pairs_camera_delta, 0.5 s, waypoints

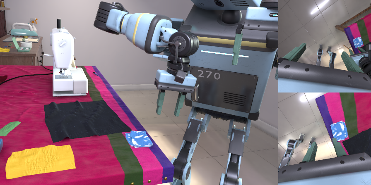R 89 57 747, -18 93 31, -97 -12 -21, 48. L 287 -68 561, -7 95 29, -89 -19 40, 110. Camera 375, 7 -95 -29

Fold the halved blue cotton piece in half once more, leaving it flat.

R: position x=-70 y=+26 z=+43 rotation rx=+2.7 ry=+5.2 rz=-22.6 grip=-31 | L: position x=+1 y=+0 z=+0
